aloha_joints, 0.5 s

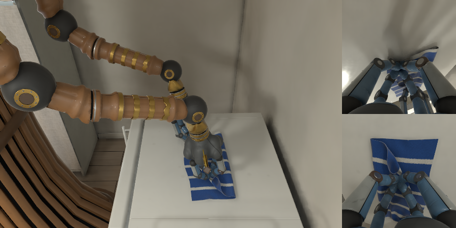R joints -13 16 -7 56 -1 -61 -120, 664 -79 15, 21 1 -98, -74 65 -15, 0, tips 0 -13 175, 11 -2 174, 0 4 169, -12 0 174. L joints -3 4 -7 70 16 -55 -135, 613 88 15, 28 -28 -92, 74 67 3, 3, tips 0 13 175, 7 2 171, 0 -10 172, -12 -2 174. Torso joints 745. Camera 583 -697 768, -5 78 -62, 100 3 -5
[-0.057, 0.071, -0.119, 1.218, 0.285, -0.963, -2.360, 0.01, 0.000, 0.013, 0.175, 0.007, 0.002, 0.171, 0.000, -0.010, 0.172, -0.012, -0.002, 0.174, -0.218, 0.285, -0.113, 0.982, -0.026, -1.061, -2.092, 0.00, 0.000, -0.013, 0.175, 0.011, -0.002, 0.174, 0.000, 0.004, 0.169, -0.012, 0.000, 0.174, 0.745]

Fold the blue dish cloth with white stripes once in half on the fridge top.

[-0.085, 0.007, -0.127, 1.281, 0.148, -0.906, -1.987, 0.00, 0.000, -0.002, 0.165, -0.009, 0.000, 0.160, 0.000, 0.009, 0.159, 0.010, 0.000, 0.159, -0.220, 0.292, -0.114, 0.956, -0.021, -1.043, -2.093, 0.00, 0.000, 0.001, 0.165, -0.011, 0.000, 0.159, 0.000, -0.009, 0.160, 0.011, 0.000, 0.159, 0.744]
